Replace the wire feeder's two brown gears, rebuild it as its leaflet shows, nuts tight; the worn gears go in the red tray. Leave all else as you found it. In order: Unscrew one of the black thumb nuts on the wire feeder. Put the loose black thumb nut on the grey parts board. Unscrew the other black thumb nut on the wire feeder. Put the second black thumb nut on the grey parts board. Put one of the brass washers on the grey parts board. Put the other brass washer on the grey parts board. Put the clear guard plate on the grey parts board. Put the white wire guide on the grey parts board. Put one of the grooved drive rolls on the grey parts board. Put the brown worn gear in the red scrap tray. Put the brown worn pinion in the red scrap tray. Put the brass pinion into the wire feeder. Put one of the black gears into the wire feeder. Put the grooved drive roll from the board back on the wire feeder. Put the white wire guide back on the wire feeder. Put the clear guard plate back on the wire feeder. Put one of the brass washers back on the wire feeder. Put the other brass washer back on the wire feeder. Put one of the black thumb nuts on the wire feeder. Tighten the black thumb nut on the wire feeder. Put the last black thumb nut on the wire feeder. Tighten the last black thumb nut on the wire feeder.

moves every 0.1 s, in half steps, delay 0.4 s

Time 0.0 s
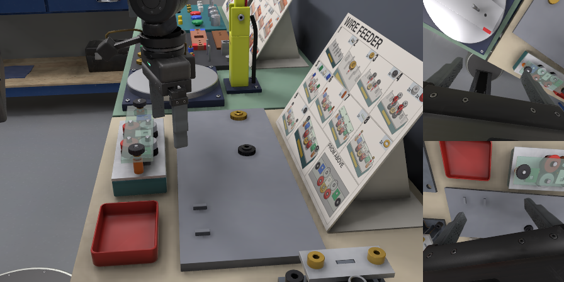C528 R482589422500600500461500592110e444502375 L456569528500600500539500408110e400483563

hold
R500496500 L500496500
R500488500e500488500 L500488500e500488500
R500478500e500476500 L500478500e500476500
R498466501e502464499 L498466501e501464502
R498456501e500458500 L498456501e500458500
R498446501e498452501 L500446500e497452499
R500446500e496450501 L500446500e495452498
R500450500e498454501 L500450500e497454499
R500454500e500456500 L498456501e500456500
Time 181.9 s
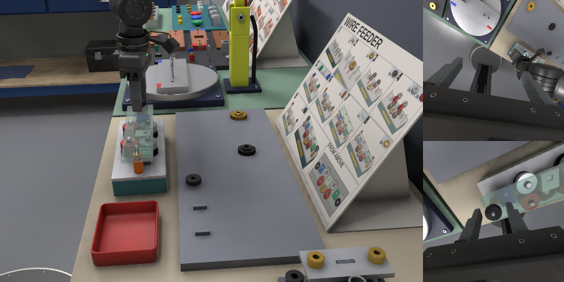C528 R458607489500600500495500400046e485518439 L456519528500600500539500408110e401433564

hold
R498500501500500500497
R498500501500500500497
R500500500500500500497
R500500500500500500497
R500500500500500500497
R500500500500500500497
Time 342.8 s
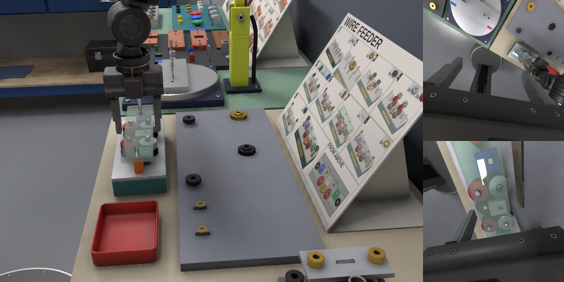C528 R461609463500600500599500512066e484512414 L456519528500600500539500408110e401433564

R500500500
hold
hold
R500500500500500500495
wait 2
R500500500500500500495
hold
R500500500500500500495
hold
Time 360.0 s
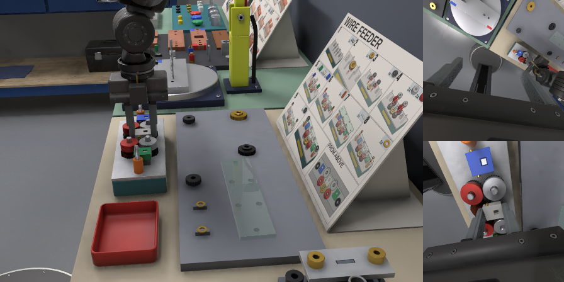C528 R463611463500600500599500512032e483515412 L456519528500600500539500408110e401433563

R500488500
R500488500
R500488500
R500488500
R500488500
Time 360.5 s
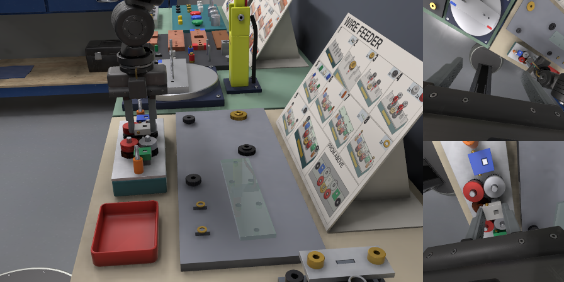C528 R463608462500600500599500512032e483512412 L456519528500600500539500408110e401433564

R498488501
R498490501
R500490500
hold
R500496500
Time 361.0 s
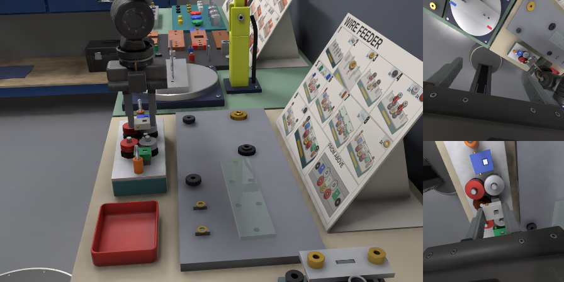C528 R463605463500600500599500512032e483510412 L456519528500600500539500408110e401433564

hold
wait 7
R508498504
R520498508
R537496514
R551498518
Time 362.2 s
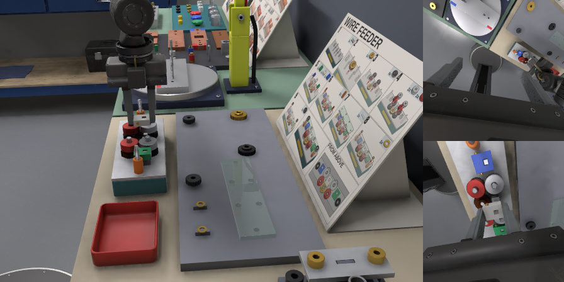C528 R463604463500600500599500512032e483509412 L456519528500600500539500408110e401433564

R559506522
R559516522
R559524522
R556528520
R552534520
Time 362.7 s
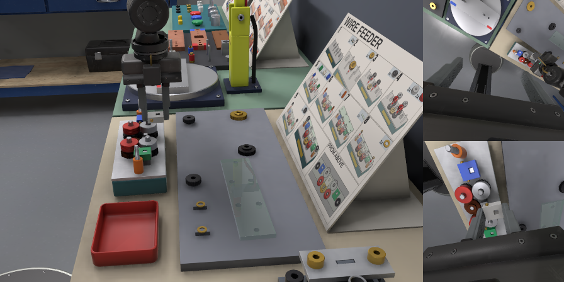C528 R473604466500600500599500512032e484508413 L456519528500600500539500408110e401433564

R542542517
R530550513e501526527
R520554508
R510544505
R501532502
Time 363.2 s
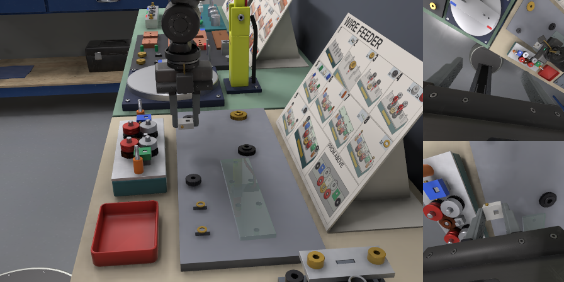C528 R487612471499600500599501512032e484513418 L456519528500600500539500408110e401433564

R500514500
hold
hold
hold
hold
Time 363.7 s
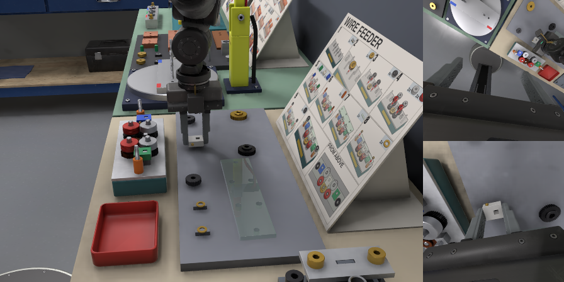C528 R489622472500600500599500512032e484518422 L456519528500600500539500408110e401432564

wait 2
R498500501
hold
R498502501
R498504501
hold
R500502500
R500502500
hold
R500502500
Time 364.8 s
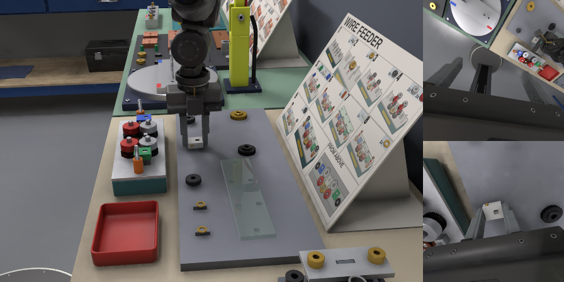C528 R489622472500600500599500512032e484519422 L456519528500600500539500408110e401432564

R500504500
hold
R500502500
R500502500
hold
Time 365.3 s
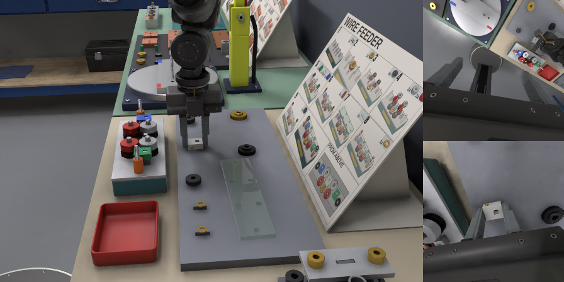C528 R489623472500600500599500512032e484519422 L456519528500600500539500408110e401432564

R500504500
R500500500
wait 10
R500500500500500500514
R500500500500500500510
hold
hold
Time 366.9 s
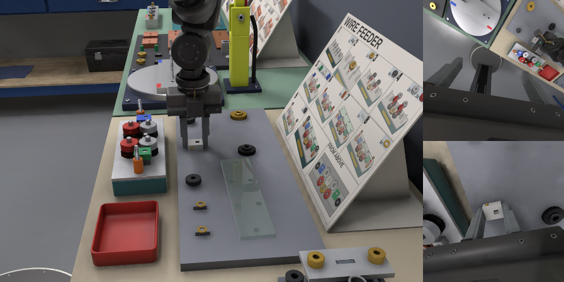C528 R489623472500600500599500512032e484520422 L456519528500600500539500408110e401432564

hold
hold
hold
hold
R498488501
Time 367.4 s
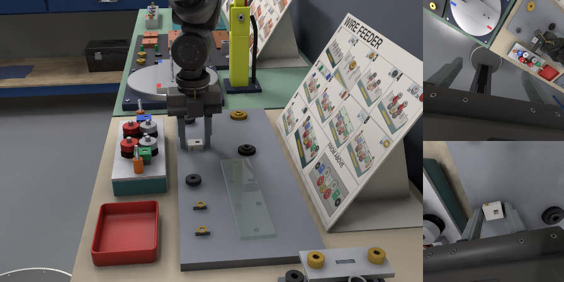C528 R489623472500600500599500512042e484520422 L456519528500600500539500408110e401432564

R497476499500502500500
R495462498500508500500
R490456495500516500500
R485456493500526500500
R481460490500532500500
R480464486498534501500
R481464488498534501500
R481472490500534500500
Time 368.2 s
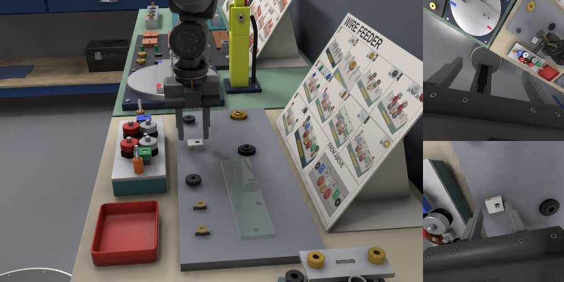C528 R488616472500600500600500504042e484515419 L456519528500600500539500408110e401432564

R479482488500534500500
R479488488501534502500
R481492488501536502500
R481494488500536500500
R481494488500534500500
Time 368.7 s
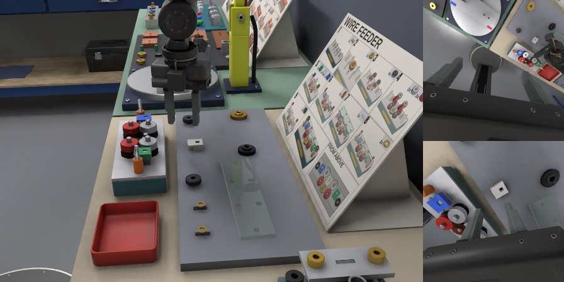C528 R483607469500600500596500474042e484511414 L456519528500600500539500408110e401432564

R483494487498534501500
R483494487498534501500
R481494490500534500500e499492490
R481494490500534500504e500484494
R481494488500534500500
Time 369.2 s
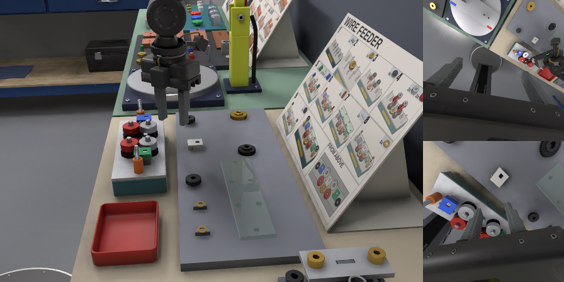C528 R478605465500600501584500445042e483511410 L456519528500600500539500408110e401432564

R481494488500534500500
R481494488500534500497
R481494488500534500500
R483494487500536500500
R483494487500536500500e499484496
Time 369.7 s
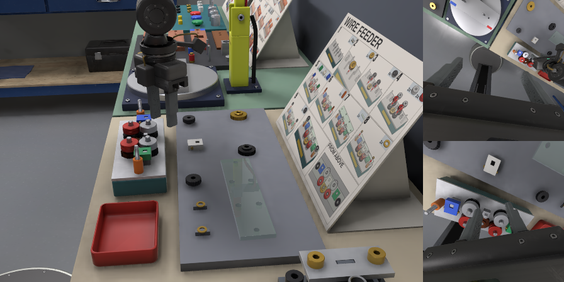C528 R473604462500600500563500422046e482510407 L456519528500600500539500408110e401433564

R483494487500534500500e500476500
R481492490500534500500
R479494488501534502500
R481494488501534502500
R480500486500534500500
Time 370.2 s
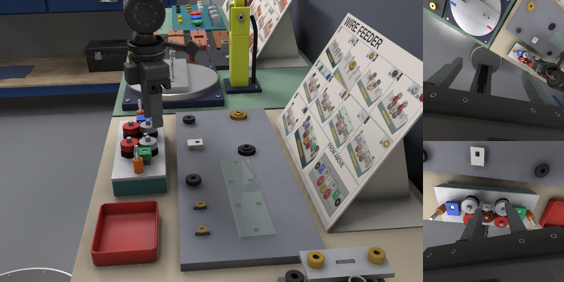C528 R469602459500600500536500407043e482507406 L456519528500600500539500408110e401432564

R478504487500534500500e499500496
R476508487498534501500
R478508487498534501500
R479508488500532500500
R481512488500530500500
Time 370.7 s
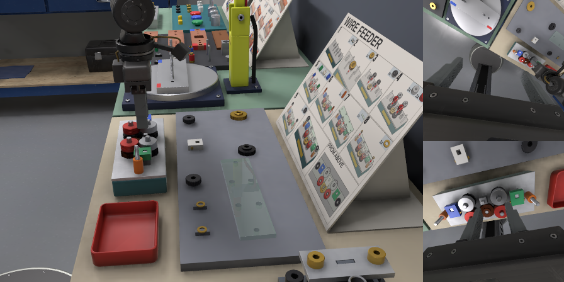C528 R464601456500600501506501400043e481507403 L456519528500600500539500408110e401433564

R487518492500518500500
R494524496
hold
R500506500
hold
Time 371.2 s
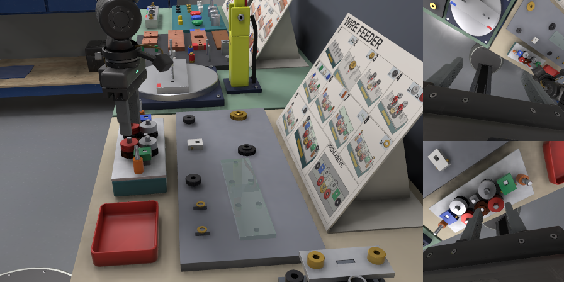C528 R458604453500600500478500403043e481510402 L456519528500600500539500408110e401433564

hold
hold
hold
hold
R500500500
hold
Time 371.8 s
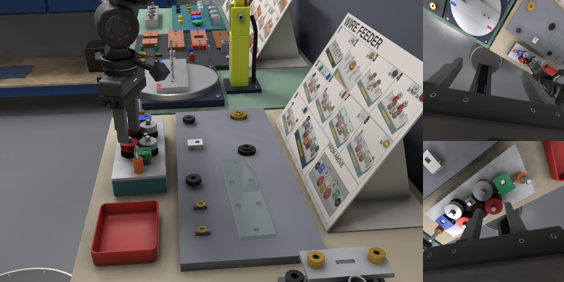C528 R458607452500600500477500403043e481512402 L456519528500600500539500408110e401433564

hold
R498504501
R498508501
R498512501
R499518503
R498522501
R500520500
R500514500
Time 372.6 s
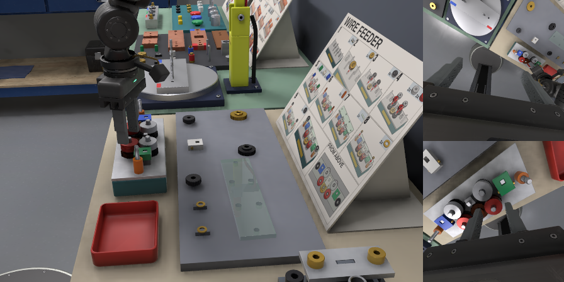C528 R458608452500600500477500403043e481513402 L456519528500600500539500408110e401433564

R500510500
hold
R500502500
hold
hold
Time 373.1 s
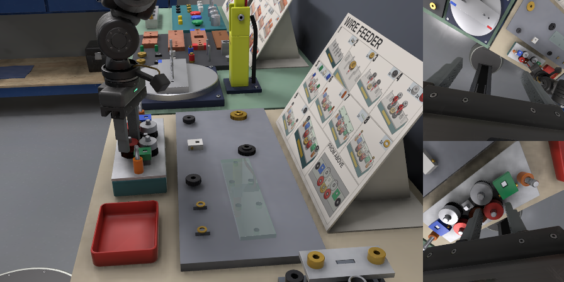C528 R458612452500600500477500403043e480516403 L456519528500600500539500408110e401433564

hold
R498500501500500500496
hold
R500500500500500500496
R500498500
R500498500500500500496
hold
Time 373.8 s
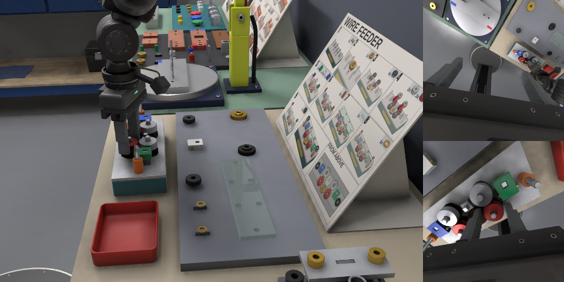C528 R458613452500600500477500403039e480517403 L456519528500600500539500408110e401433564

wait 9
R500494500
R500490500
R501488502
R501488502
R500488500
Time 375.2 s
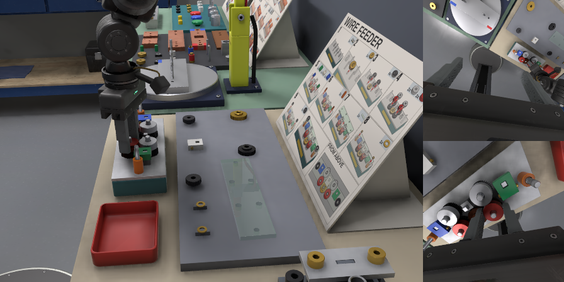C528 R458612452500600500477500403035e480516403 L456519528500600500539500408110e401433564

R500488500
R498488501
R498488501
R500488500
R500486500
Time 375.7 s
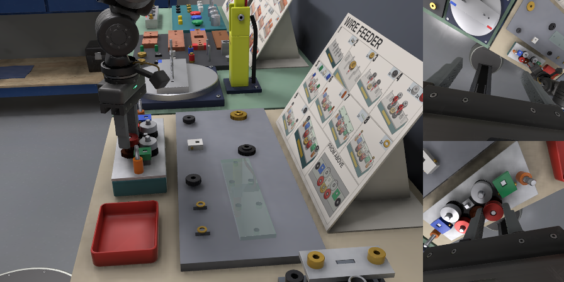C528 R458609452500600500477500403035e480514402 L456519528500600500539500408110e401433564

R500486500
R501488502
R501488502
R498488501
R498490501
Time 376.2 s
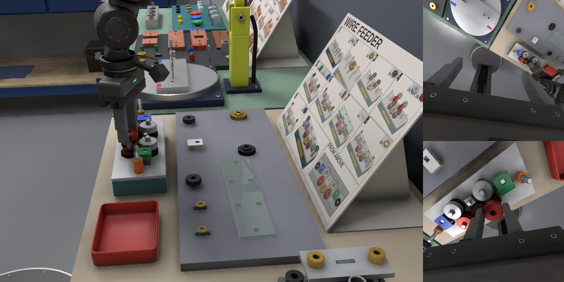C528 R458606452500600500477500403035e481512402 L456519528500600500539500408110e401433564

R498492501
hold
hold
hold
hold
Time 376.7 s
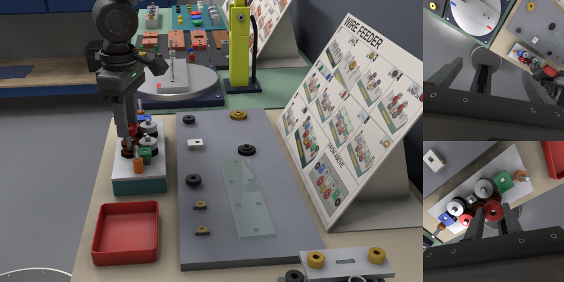C528 R458604453500600500477500403035e481510403 L456519528500600500539500408110e401433564

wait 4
R508498499e499490498
R522498501
R539496503
R553496505
R561496506
R563500505
R563510505
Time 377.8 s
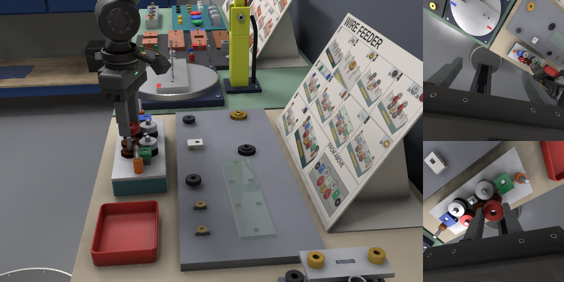C528 R461604453500600500477500403035e480508402 L456519528500600500539500408110e401432564

R561520506
R560526508
R558528509
R551534507e505514520
R543540506
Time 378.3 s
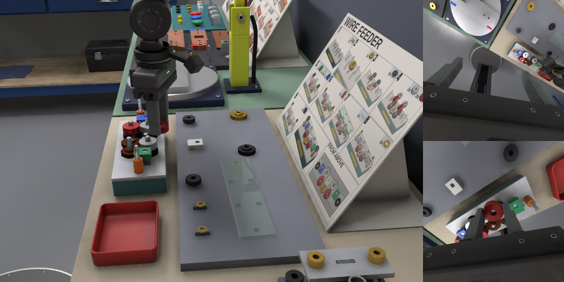C528 R476605454500600500477500403035e480508400 L456519528500600500539500408110e401432564

R529548504
R518554502
R508544499
R502528499
hold
